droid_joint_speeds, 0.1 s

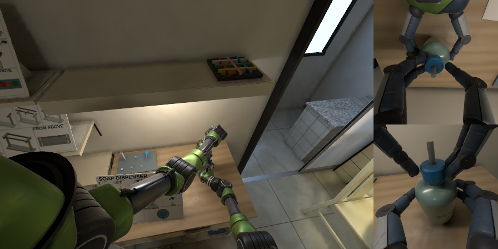R joints -24 21 38 102 -45 -19, 641 127 90, 84 46 -31, 48 -88 0, 70, tips 0 -43 145, 12 43 146, -12 44 146. L joints -14 42 41 -31 -108 -52, 645 132 141, 0 0 -100, -44 90 0, 36, tips 0 27 146, 12 -26 147, -12 -26 146. Torso joints 761. Base. Camera 111 30 970, 66 26 -71, 36 -93 0

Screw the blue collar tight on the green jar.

[0.00, -0.01, 0.01, 0.00, 0.00, 0.01, 0.57, 0.000, 0.000, 0.000, 0.000, 0.000, 0.000, 0.000, 0.000, 0.000, -0.12, -0.43, 0.80, -0.64, 0.53, -1.61, 0.88, 0.000, -0.104, -0.029, 0.000, 0.087, -0.018, 0.000, 0.082, -0.019, 0.000, 0.000, 0.000, 0.00]
